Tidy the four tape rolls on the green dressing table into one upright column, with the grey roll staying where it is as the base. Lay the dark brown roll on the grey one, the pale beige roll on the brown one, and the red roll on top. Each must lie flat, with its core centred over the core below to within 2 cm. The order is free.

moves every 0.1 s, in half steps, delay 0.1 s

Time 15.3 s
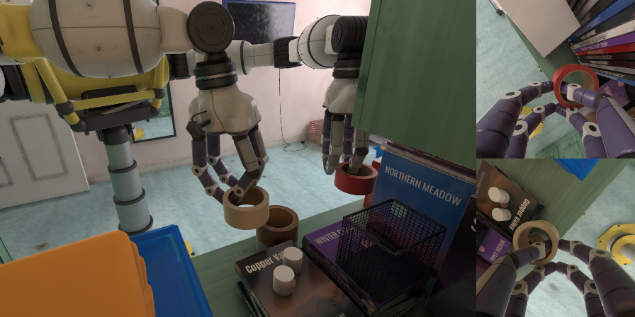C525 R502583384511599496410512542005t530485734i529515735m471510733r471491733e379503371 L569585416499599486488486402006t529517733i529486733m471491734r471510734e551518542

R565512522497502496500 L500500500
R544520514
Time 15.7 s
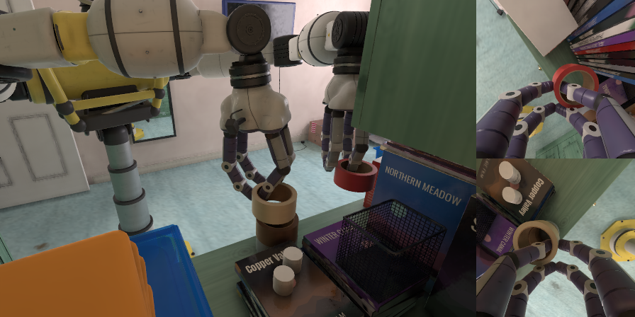C525 R514586388511599496410511542005t530485734i529515735m471510733r471491733e388506380 L569584416498599486488486402006t529517733i529486733m471491734r471510734e551518542

hold
hold
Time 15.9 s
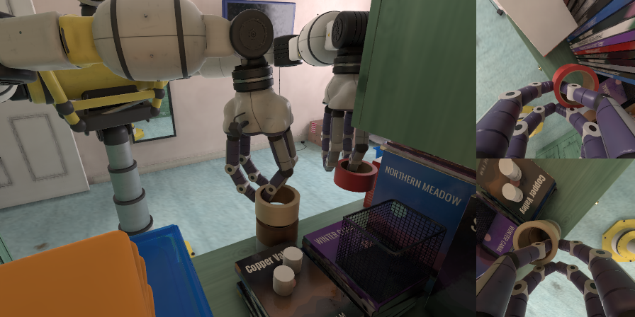C525 R515586388512599495410513543005t530485734i529515735m471510733r471491733e388506379 L569584416498599486488486402006t529517733i529486733m471491734r471510734e551518542

R503510499
R505520503
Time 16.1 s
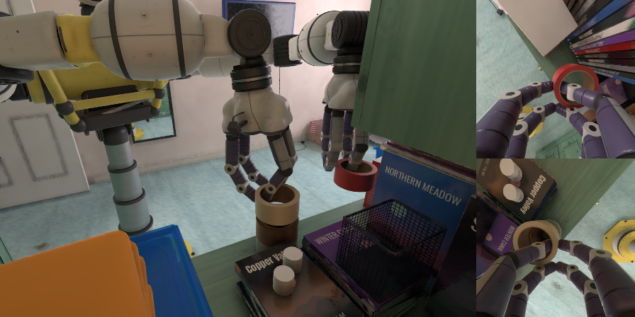C525 R515586388512599495410513542005t530485734i529515735m471510733r471491733e387506379 L569584416498599486488486402006t529517733i529486733m471491734r471510734e551518542

R505522504
R505516504
